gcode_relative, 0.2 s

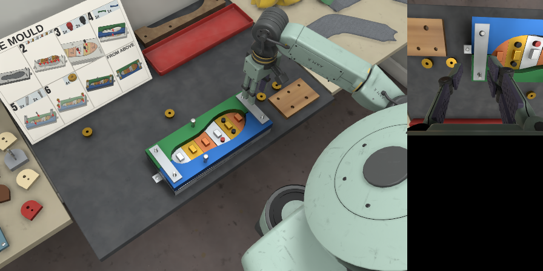R 583 -223 123, -1 2 -100, -2 100 2, 42. Base. Camera 143 312 1038, 39 -31 -87, -60 -80 2

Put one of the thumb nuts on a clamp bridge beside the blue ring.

G91 G1 X13.2 Y-50.4 Z-14.6 A-0.5 B-0.2 C-7.9 S42.4
